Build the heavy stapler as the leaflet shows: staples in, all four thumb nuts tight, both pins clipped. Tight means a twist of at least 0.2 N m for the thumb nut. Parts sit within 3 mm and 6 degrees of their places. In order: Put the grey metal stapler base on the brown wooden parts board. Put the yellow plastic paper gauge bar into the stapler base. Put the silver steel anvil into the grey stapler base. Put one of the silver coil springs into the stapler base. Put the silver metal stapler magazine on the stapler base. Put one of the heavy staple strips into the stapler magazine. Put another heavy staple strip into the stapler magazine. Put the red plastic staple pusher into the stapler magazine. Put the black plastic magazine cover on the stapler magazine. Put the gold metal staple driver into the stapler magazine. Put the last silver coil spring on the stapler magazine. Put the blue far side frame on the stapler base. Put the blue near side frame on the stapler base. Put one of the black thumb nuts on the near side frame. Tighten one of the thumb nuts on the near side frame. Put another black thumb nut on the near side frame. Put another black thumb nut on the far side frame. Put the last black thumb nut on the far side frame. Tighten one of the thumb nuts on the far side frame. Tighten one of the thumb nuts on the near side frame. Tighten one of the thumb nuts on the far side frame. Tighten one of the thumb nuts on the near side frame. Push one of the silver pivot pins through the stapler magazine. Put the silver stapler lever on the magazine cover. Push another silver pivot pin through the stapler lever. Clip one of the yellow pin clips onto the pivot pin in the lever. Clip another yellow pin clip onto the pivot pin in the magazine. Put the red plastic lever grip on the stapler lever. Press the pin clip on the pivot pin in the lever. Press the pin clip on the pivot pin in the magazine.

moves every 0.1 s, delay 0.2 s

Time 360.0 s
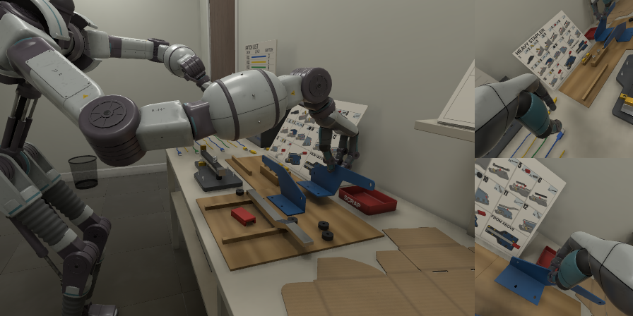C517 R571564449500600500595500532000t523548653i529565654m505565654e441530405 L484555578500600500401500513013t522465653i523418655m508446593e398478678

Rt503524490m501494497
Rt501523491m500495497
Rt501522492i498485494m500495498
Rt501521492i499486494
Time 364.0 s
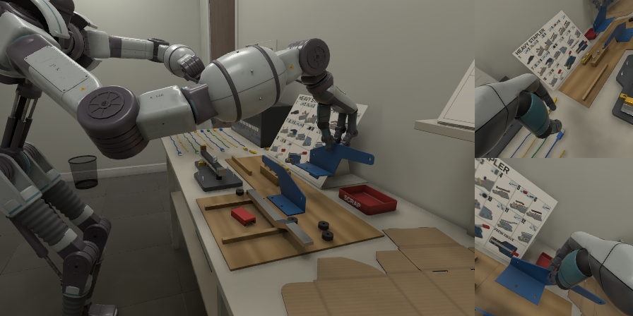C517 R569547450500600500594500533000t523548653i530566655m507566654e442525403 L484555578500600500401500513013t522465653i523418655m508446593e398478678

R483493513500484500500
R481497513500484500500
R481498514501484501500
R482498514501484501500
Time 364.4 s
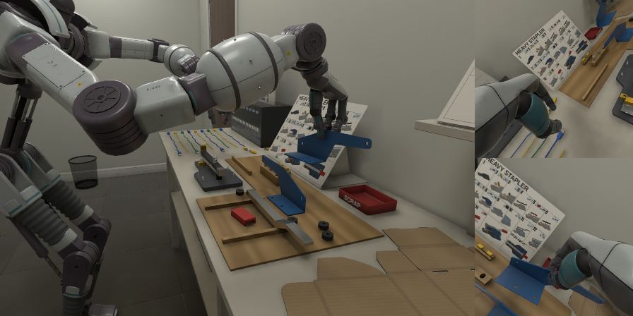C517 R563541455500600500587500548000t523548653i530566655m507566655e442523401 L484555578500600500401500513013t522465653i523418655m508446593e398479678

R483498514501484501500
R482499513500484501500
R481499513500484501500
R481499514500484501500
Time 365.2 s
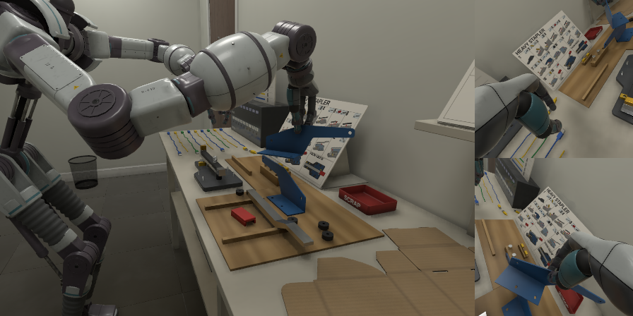C517 R548540466500600500558500582000t523548653i530566655m507566655e440525400 L484555578500600500401500513013t522465653i523418655m508446593e398479678

R482499514500483501500
R483499513500483501500
R484499513500484501500
R485499513501484501500
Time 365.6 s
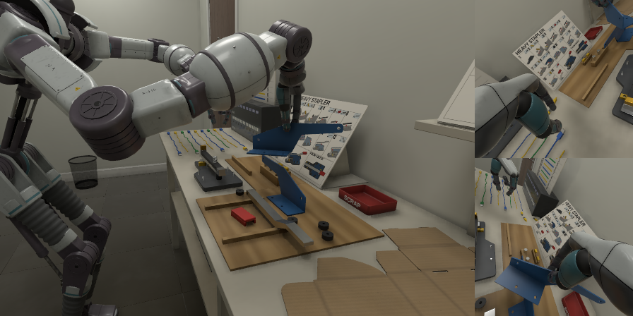C517 R540539472501600500538500593000t523548653i530566655m507566655e440526401 L484555578500600500401500513013t522465653i523418655m508446593e398479678

R486500512501484501500
R489500510500484501500
R490500509499484501500
R490499509500484501500
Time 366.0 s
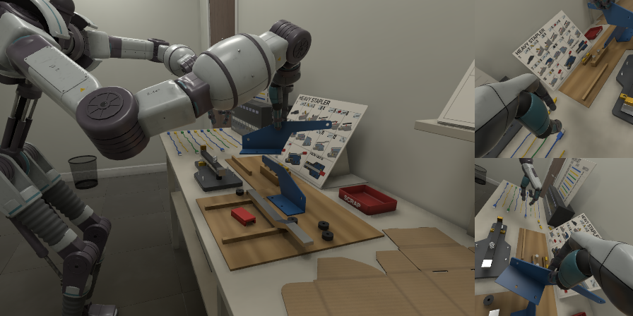C517 R534539477500600501516499599000t523548653i530566655m507566655e442526403 L484555578500600500401500513013t522465653i523418655m508446593e398479678

R490500508500484500500
R490500507500484500500
R489500508500484501500
R489500508500484501500e506495508
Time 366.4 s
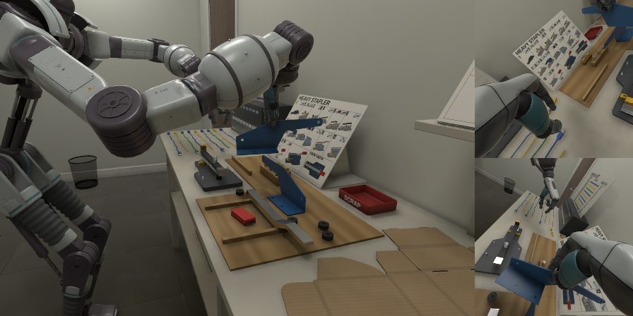C517 R530540481500600501493499600000t523548653i530566655m507566655e445526407 L484555578500600500401500513013t522465653i523418655m508446593e398479678

R488500508500485501500
R489500508499485500500
R489501508499484500500e507493506
R490500508500484500500e508486501
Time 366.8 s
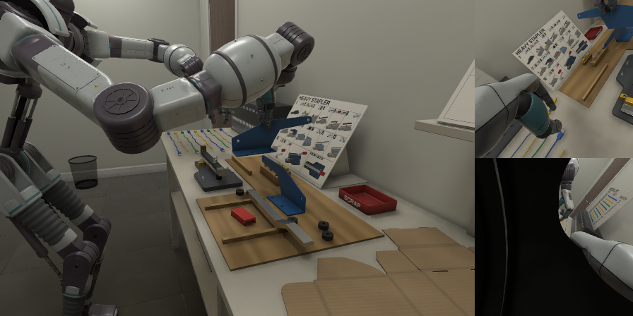C517 R525540484500600501471499596000t522548653i530566655m507566655e447524410 L484555578500600500401500513013t522465653i523418655m508446593e398478678

R490500507500485501500e507483498
R493501505500490501500
hold
R500499500
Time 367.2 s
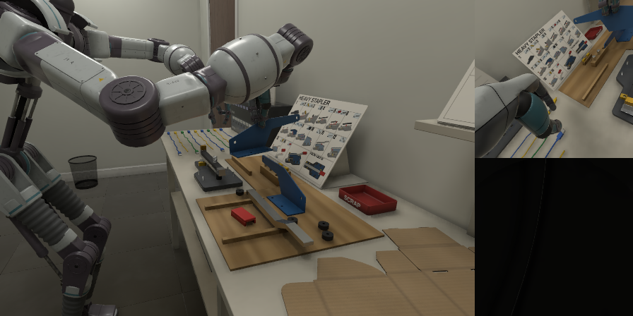C517 R521540487500600500450500587000t522548653i530566655m507566655e450520411 L484555578500600500401500513013t522465653i523418655m508446593e398478678

hold
hold
R496500503500494500500e503492499
R492501507500488500500e506485500
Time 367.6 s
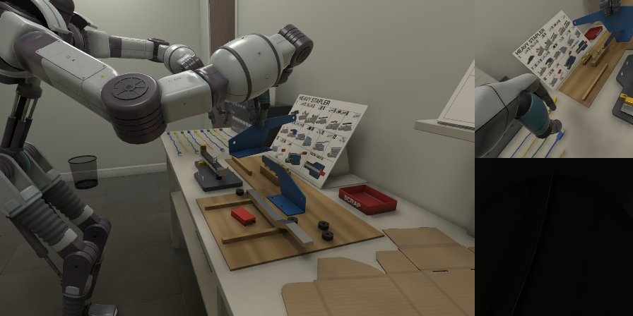C517 R521540488500600501447499585000t522548653i530566655m507566655e450520411 L484555578500600500401500513013t522465653i523418655m508446593e398478678

R490500508499484500500e508482500
R489500508499484500500e508482502
R489500508500484500500e507483502
R489498508501484500500e507481503
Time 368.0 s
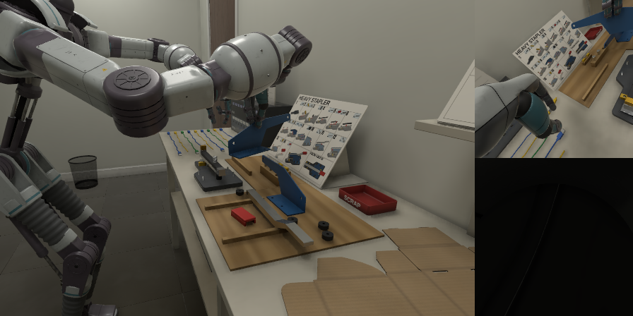C517 R518541490500600500436500577000t522548653i530566655m507566655e452515411 L484555578500600500401500513013t522465653i523418655m508446593e398478678

R489500508500484501500e508482504
R489500508500484501500e508482505
R490500509500484501500e508482505
R490499509500484500500e508482505
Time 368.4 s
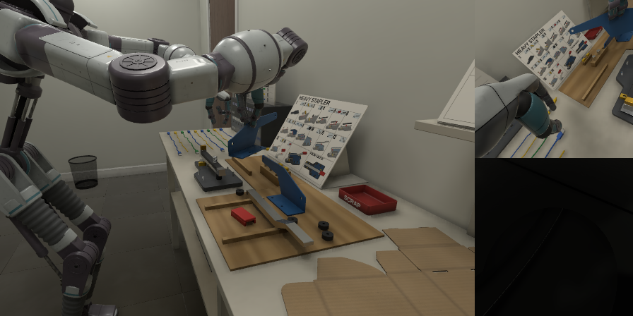C517 R514541493500600500420500561000t522548653i530566655m507566655e455508412 L484555578500600500401500513013t522465653i523418655m508446593e398478678

R489500508499484500500e508482506
R489498508500484500500e507481506
R490499508500485500500e507480507
R489501508500485500500e507481507
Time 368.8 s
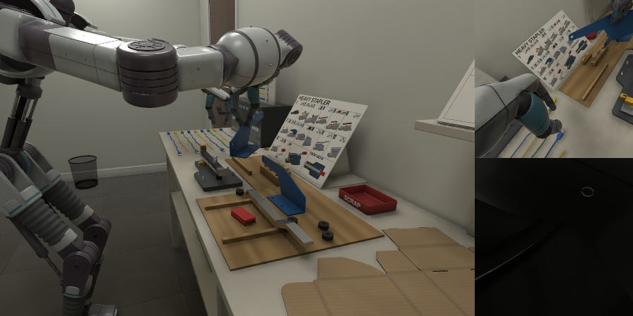C517 R509541496500600500409500541000t522548653i530566655m507566655e458501414 L484555578500600500401500513013t522465653i523418655m508446593e398479678

R489501508499484500500e507481508
R488501508499484501500e507481509
R488504509499484501500e507482510
R487506509499484501500e507482511
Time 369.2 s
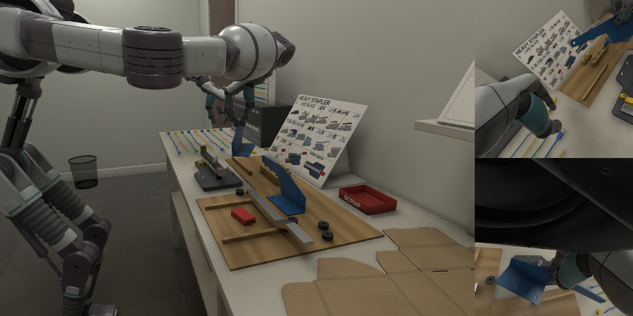C517 R505542500500600500402500520000t522548653i530566655m507566655e461493416 L484555578500600500401500513013t522465653i523418655m508446593e398478678

R486507508498484501500e507482511
R486506507498485501500e506481512
R485508508498485501500e506482513
R485507508498484500500e506480513
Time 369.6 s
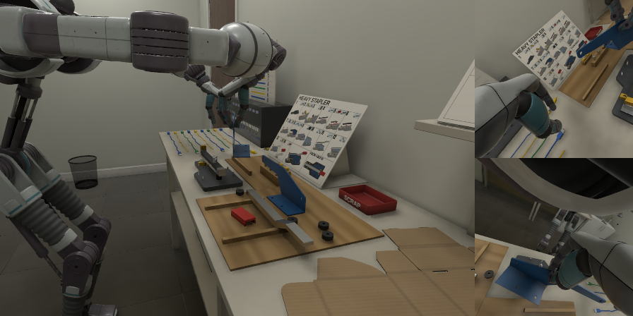C517 R500544503499600499400499497000t522548653i530566655m507566655e464486421 L484555578500600500401500513013t522465653i523418655m508446593e398479678

R484509507497484501500e506481514
R484508507498485501500e506481515
R486509507498486501500e505481514
R487514505498488501500e504485513
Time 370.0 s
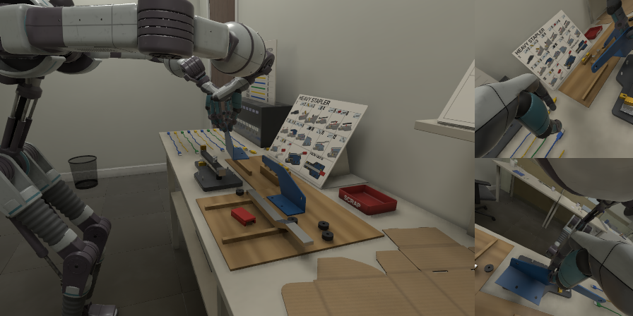C517 R494548506499600495403497475000t522548653i530566655m507566655e466479426 L484555578500600500401500513013t522465653i523418655m508446593e398479678

R490514503499493500500
R493512501
R495514499e500505499
R497513498
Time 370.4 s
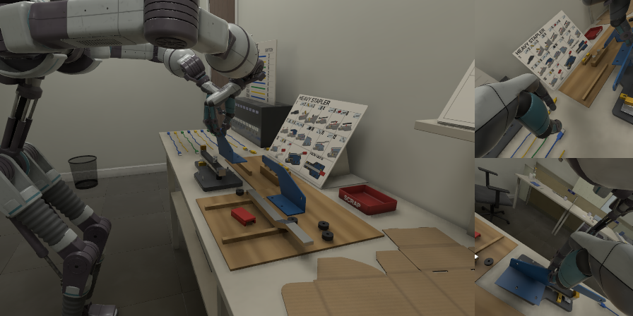C517 R489553508499600493409496460000t522548653i530566655m507566655e468473431 L484555578500600500401500513013t522465653i523418655m508446593e398478678

R497512499
R497512499
R498509499
R499505499
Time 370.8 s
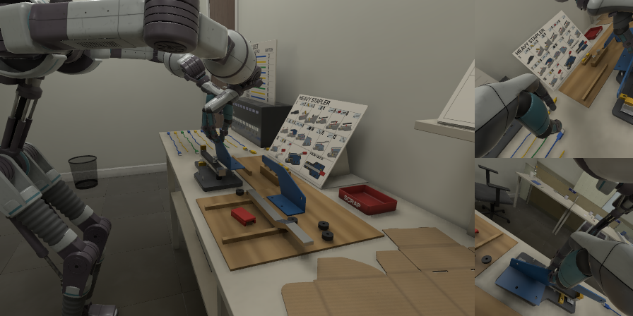C517 R487558508499600493409496460000t522548653i530566655m507566655e468475430 L484555578500600500401500513013t522465653i523418655m508446593e398479678

hold
R499500500
hold
hold
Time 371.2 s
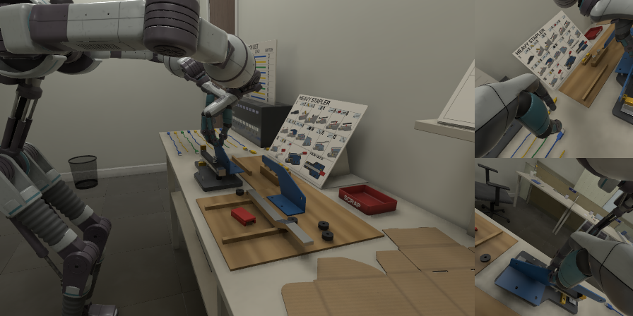C517 R486561507499600493409496460000t522548653i530566655m507566655e468477430 L484555578500600500401500513013t522465653i523418655m508446593e398479678

R500500500
hold
hold
hold
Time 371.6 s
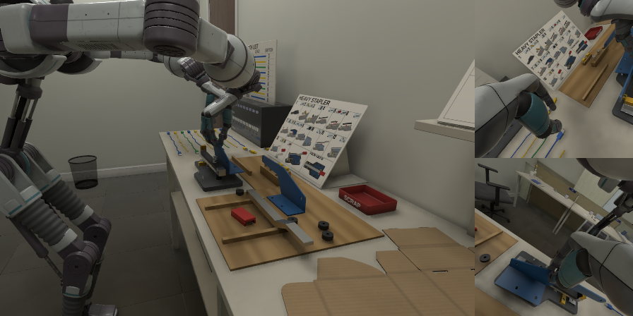C517 R486561507499600493409496460000t522548653i530566655m507566655e468477430 L484555578500600500401500513013t522465653i523418655m508446593e398479678

hold
hold
Ri499489495
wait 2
R500500500
R500501500500501500500
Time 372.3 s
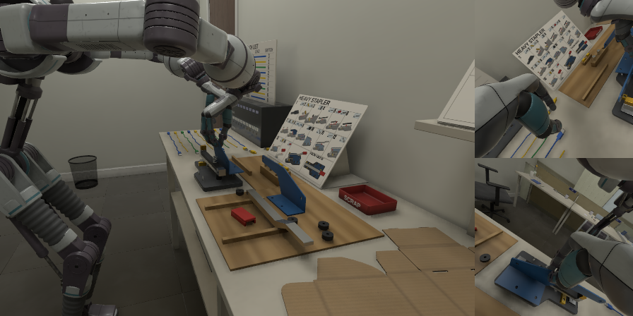C517 R486561507499600493408496460000t522548653i530566654m507566655e468477430 L484555578500600500401500513013t522465653i523418655m508446593e398479678

R500502499500502500500
R500502499500503500500
R499502499
R499503499500502500500
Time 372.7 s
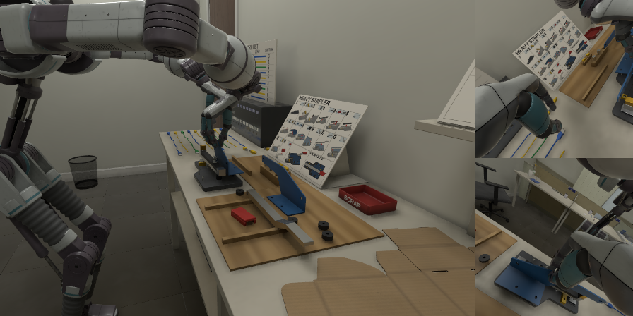C517 R486562507499600493408496461000t522548653i530566654m507566655e468478430 L484555578500600500401500513013t522465653i523418655m508446593e398479678

R499503499
R499503499e500498501
R499501499
hold
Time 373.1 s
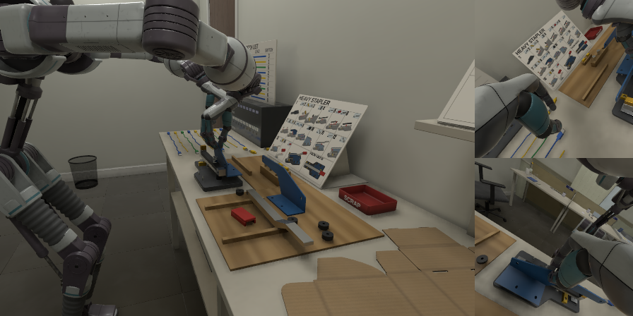C517 R486563507498600493407496464000t522548653i530566654m507566655e468479429 L484555578500600500401500513013t522465653i523418655m508446593e398479678

R499500500
hold
hold
hold
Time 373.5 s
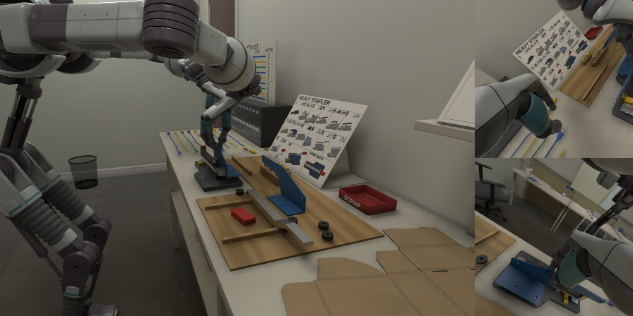C517 R486564507498600493407496464000t522548653i530566654m507566655e467478429 L484555578500600500401500513013t522465653i523418655m508446593e398478678

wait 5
R500499500499499500500
R500500500
R499501500
R499502500t501519493m500494497
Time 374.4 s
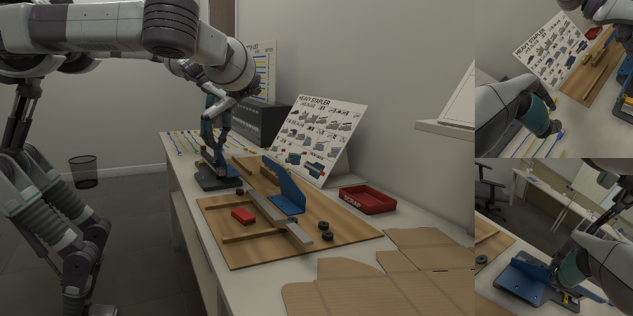C517 R486564507498600493407496463000t522548653i530566654m507566655e468478429 L484555578500600500401500513013t522465653i523418655m508446593e398478678

R500502501
R500503501
R500503500
hold
